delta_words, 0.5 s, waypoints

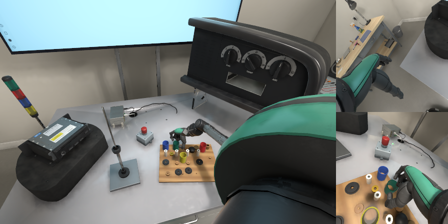R 48 682 563, -24 95 -19, -62 0 78, 29, tips 16 17 107, 16 77 107, 7 44 74, -10 40 66, -22 39 60. L -506 469 58, 1 100 -1, 97 -1 -23, 96, tips 15 12 123, 21 -106 124, 4 -106 125, -13 -107 122, -28 -104 102. Base. Head -42 38. Camera 1487, 0 62 79, 100 0 0

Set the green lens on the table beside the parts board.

R right 0 close 12t501508499i501492499m500500497r500500497l501500497 L right 0 B500500500
